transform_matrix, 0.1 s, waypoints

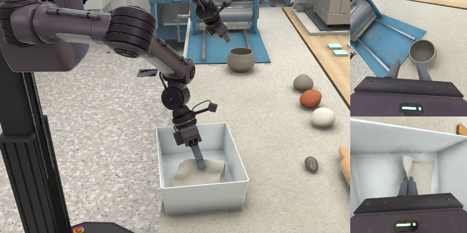R 497 -202 46, 34 -33 -88, 11 -92 39, 4. L 591 600 170, 38 58 -72, 54 -77 -34, 45. Camera 516 -1153 721, -8 88 -48, 100 7 -5
right matrix: 0.936 0.112 0.335 0.497 0.227 -0.916 -0.330 -0.202 0.270 0.385 -0.882 0.046; gripper: 0.004
left matrix: 0.753 0.538 0.379 0.591 0.256 -0.770 0.584 0.600 0.606 -0.343 -0.718 0.170; gripper: 0.045

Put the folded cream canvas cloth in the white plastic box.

right matrix: 0.939 0.115 0.325 0.494 0.205 -0.945 -0.257 -0.186 0.277 0.308 -0.910 0.039; gripper: 0.001
left matrix: 0.754 0.542 0.372 0.591 0.268 -0.770 0.580 0.599 0.600 -0.338 -0.725 0.169
